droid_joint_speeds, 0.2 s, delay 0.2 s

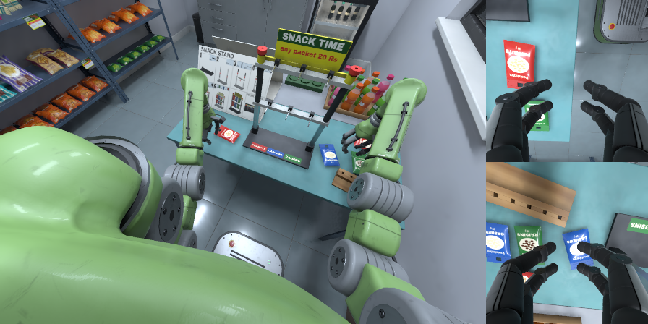R joints 3 30 54 28 59 -146 -45, 632 -229 136, 0 1 -100, -18 98 1, 30, tips 19 -23 147, 18 23 146, -18 23 146, -18 -22 147. L joints 22 -16 93 41 70 -160 48, 466 353 124, 0 0 -100, -100 0 0, 45, tips 18 31 146, 18 -30 146, -18 -30 146, -18 30 146. Torso joints 599. Base. Camera 96 28 680, 47 21 -86, 40 -92 0

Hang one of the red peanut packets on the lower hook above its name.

[0.00, 0.00, 0.00, 0.00, 0.00, 0.00, 0.00, 0.76, 0.000, 0.000, 0.000, 0.000, 0.000, 0.000, 0.000, 0.000, 0.000, 0.000, 0.000, 0.000, -0.16, 0.53, -0.53, -0.08, -0.20, 0.23, -0.18, 0.35, 0.000, 0.055, 0.000, 0.000, -0.056, 0.000, 0.000, -0.056, 0.000, 0.000, 0.054, 0.000, 0.000, 0.000, 0.000, 0.00]
